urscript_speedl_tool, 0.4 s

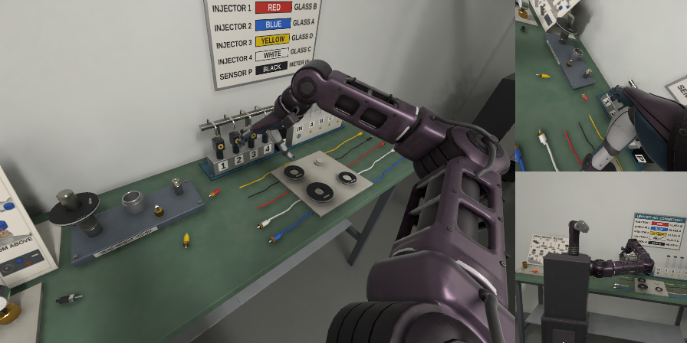R 17 298 438, 5 100 -3, -86 6 51, 81, tips 12 -30 90, 18 109 91, 4 109 91, -10 110 88, -26 105 70. Base. Head -39 39. Camera 507, 0 63 78, 100 0 0

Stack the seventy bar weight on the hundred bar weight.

speedl(in_tool([-0.134, -0.129, 0.130, 0.02, 0.03, 0.19]), a=5)
rq_move(0)
set_thumb([0.000, 0.000, 0.000])
set_index([0.000, 0.000, 0.000])
set_middle([0.000, 0.000, 0.000])
set_ring([0.000, 0.000, 0.000])
set_little([0.000, 0.000, 0.000])
set_base([0.000, 0.000, 0.000])
set_head([0.00, 0.00])
